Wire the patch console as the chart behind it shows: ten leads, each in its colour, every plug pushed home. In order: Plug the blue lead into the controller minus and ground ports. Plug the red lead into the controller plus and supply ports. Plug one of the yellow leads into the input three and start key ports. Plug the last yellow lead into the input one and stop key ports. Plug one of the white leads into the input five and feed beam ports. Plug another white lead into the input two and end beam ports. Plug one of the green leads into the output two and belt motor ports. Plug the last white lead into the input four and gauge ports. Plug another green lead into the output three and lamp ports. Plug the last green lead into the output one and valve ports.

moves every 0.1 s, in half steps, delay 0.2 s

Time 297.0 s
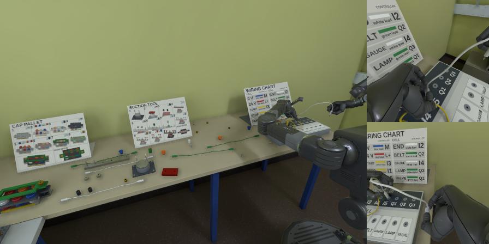C528 R755650539436577493489500599002t518534607i519556608m507545563r490543556l478542551e830621451 L704661546557580482468501405006t518469607i518438608m506457574r490459565l478461559e615628474

Lt500498500i500505500
L498502498i500505500
L498506498t500503500i500503500
L498510498t501497498i501504498m500500499
L498514498t501492495i502507496m500500497r500500497l501499498
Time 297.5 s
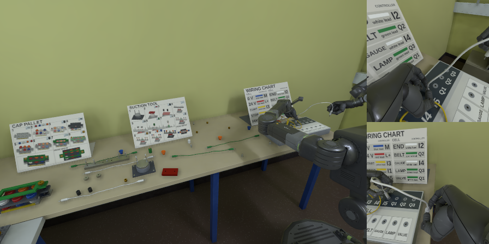C528 R755650539436577493489500599002t518534607i519556608m507545563r490543556l478542551e830621451 L704661546556581481468500405000t518465607i519445608m506456574r490459565l478461559e615628474

L498518498500500500500t501488493i502509495
L498520496i501508496m500500497r500500497l501499497e502504500
L498522496t500488494m500500497r500500497
L498524498m500500497l500500498
L498528498m500500497r500500497l500500498
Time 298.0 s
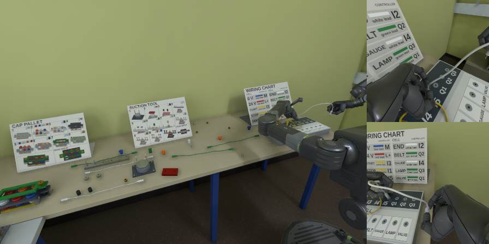C528 R755650539436577493489500599002t518534607i519556608m507545563r490543556l478542551e830621451 L704662546557580482468501405000t519466607i521447606m506456571r490459563l479460557e615629474

L496528496
Li501507499m500500497r500499497l500499498
hold
Lm500500497r500499497l500499498
hold
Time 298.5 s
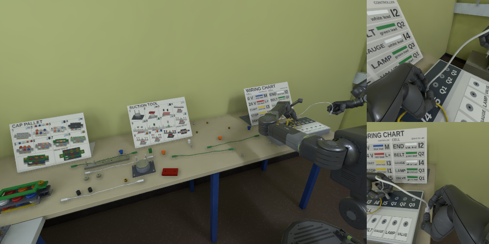C528 R755650539436577493489500599002t518534607i519556608m507545563r490543556l478542551e830621451 L705664546557580482468501405000t520466607i520447604m506456567r490459559l479460554e616629474

Lm500500498l500500499
R496496498 L498516496t498493496i499503500m500500501r500500501l500500501
R494496498 L498514496t497500499i498495502m500500506r500501504l500500503
R492498496 L496510494t496505500i497488503r500501509l501503505
R492498496 L496506496t497506501i498486504m500500506l501502506
R490498496 L496500498t497507502i497486505m500500505
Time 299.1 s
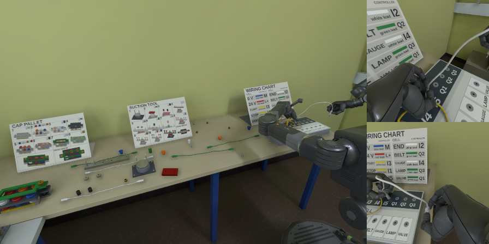C528 R755650539436577493489500599002t518534607i519556608m507545563r490543556l478542551e830621451 L705664546557580482468501405000t520466606i520446604m506456568r490459559l478459554e616629474

R490496494 L498490498t499502500i498494502m500500504
R490494492 L494484496t500500499i499500500
R490496492 L490484498
R490498494 L486482500
R490500496 L482480504
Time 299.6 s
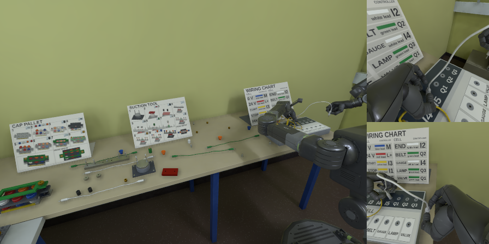C528 R753650538436577493489500599002t518534607i519556608m507545563r490543556l478542551e830621451 L704663546556581481468500405013t517472607i517433608m506456574r490459566l479461559e615629474

R490498496 L478472506
R490498494 L474462506
R490496494 L470450506
R488498494 L470442506
R474498490502500498500 L478432504e500466500
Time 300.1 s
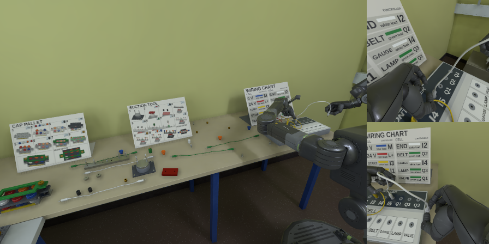C528 R751650537436577493489500599002t518534607i519556608m507545563r490543556l478542551e829621452 L699657548556581481468500405012t517472607i517434608m506456574r490459566l479461559e614627473

R456498482 L488424500e504458500
R436496476502500496500 L494420496e508458502
R422496473502500494500e482484536 L494420494e508460498
R418498471e474480542 L486428484500496500500
R416496469502500496500 L476434472500492498500
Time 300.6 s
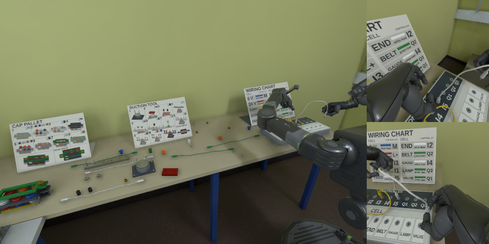C528 R742650534437578493489499599002t518534607i519556608m507545563r490543556l478542551e828620455 L695639549556581481468500405012t517472607i517434608m506456574r490459566l479461559e613617473

R414498467502500494500 L462452456500488498500
R414498469502500494500 L452470446500486498500
R414498471500500496500 L446482440500484498500
R414496471500500496500e448474558 L446490438500484496500
R416496471502500494500 L446494438498484496500
